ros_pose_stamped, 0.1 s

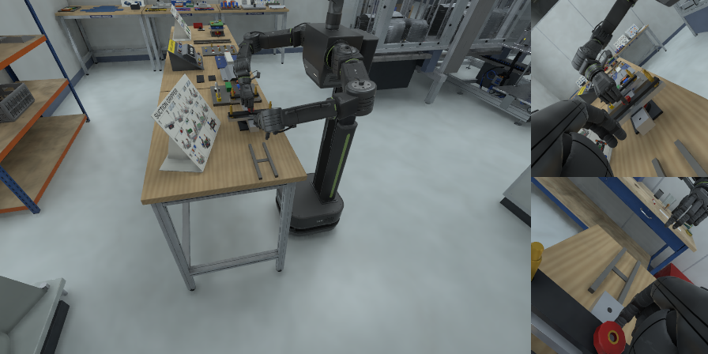R 447 49 1009, -2 2 -100, 0 100 2, 14, tips 7 22 103, 13 59 105, 5 37 58, -8 34 53, -18 34 48. L 447 356 1069, -1 -34 -94, -1 94 -34, 52, tips 13 -7 105, 20 -71 106, 6 -72 105, -9 -34 55, -18 -33 50. Base. Camera 655 1177 1595, -19 -71 -67, -97 23 2
right_pose: {position: {x: 0.4469, y: 0.0487, z: 1.0090}, orientation: {x: 0.003, y: -1.000, z: -0.008, w: 0.010}}
right_gripper: {position: 0.0140}
right_thumb: {thumb_x: 0.0066, thumb_y: 0.0215, thumb_z: 0.1034}
right_index: {index_x: 0.0131, index_y: 0.0589, index_z: 0.1050}
right_middle: {middle_x: 0.0054, middle_y: 0.0374, middle_z: 0.0579}
right_ring: {ring_x: -0.0084, ring_y: 0.0339, ring_z: 0.0527}
right_little: {little_x: -0.0181, little_y: 0.0340, little_z: 0.0475}
left_pose: {position: {x: 0.4468, y: 0.3555, z: 1.0691}, orientation: {x: 0.002, y: -0.985, z: 0.173, w: 0.004}}
left_gripper: {position: 0.0519}
left_thumb: {thumb_x: 0.0126, thumb_y: -0.0070, thumb_z: 0.1047}
left_index: {index_x: 0.0197, index_y: -0.0714, index_z: 0.1056}
left_middle: {middle_x: 0.0058, middle_y: -0.0717, middle_z: 0.1054}
left_ring: {ring_x: -0.0088, ring_y: -0.0342, ring_z: 0.0555}
left_little: {little_x: -0.0176, little_y: -0.0330, little_z: 0.0498}
base: {forward: 0.0000, left: 0.0000, turn_left: 0.000}

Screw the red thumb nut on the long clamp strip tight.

right_pose: {position: {x: 0.4443, y: 0.0477, z: 1.0098}, orientation: {x: 0.001, y: -1.000, z: -0.007, w: 0.010}}
right_gripper: {position: 0.0222}
right_thumb: {thumb_x: 0.0146, thumb_y: 0.0145, thumb_z: 0.1034}
right_index: {index_x: 0.0111, index_y: 0.0649, index_z: 0.1050}
right_middle: {middle_x: 0.0054, middle_y: 0.0374, middle_z: 0.0572}
right_ring: {ring_x: -0.0084, ring_y: 0.0339, ring_z: 0.0523}
right_little: {little_x: -0.0180, little_y: 0.0340, little_z: 0.0476}
left_pose: {position: {x: 0.4450, y: 0.3551, z: 1.0702}, orientation: {x: 0.002, y: -0.985, z: 0.173, w: 0.003}}
left_gripper: {position: 0.0521}
left_thumb: {thumb_x: 0.0127, thumb_y: -0.0066, thumb_z: 0.1047}
left_index: {index_x: 0.0197, index_y: -0.0716, index_z: 0.1056}
left_middle: {middle_x: 0.0058, middle_y: -0.0718, middle_z: 0.1054}
left_little: {little_x: -0.0174, little_y: -0.0330, little_z: 0.0498}
